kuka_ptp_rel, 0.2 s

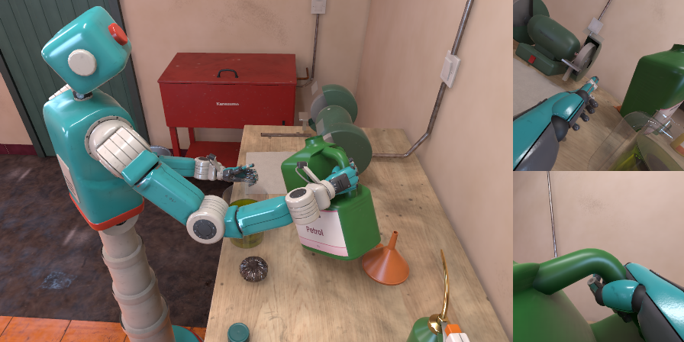R joints 28 36 35 69 87 -40 -8, 426 -425 1171, 87 44 -21, 48 -72 50, 0, tips 24 43 67, 13 23 47, 3 22 47, -6 19 44, -14 19 43. L joints 26 -8 -33 53 116 -34 -23, 352 -152 999, -19 -98 0, -98 19 0, 0, tips 43 -63 53, 15 -54 69, 3 -55 73, -9 -51 70, -21 -45 60. Torso joints 491. Camera -166 -793 1657, 52 61 -60, 75 -66 -1

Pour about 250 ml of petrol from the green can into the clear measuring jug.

; hold
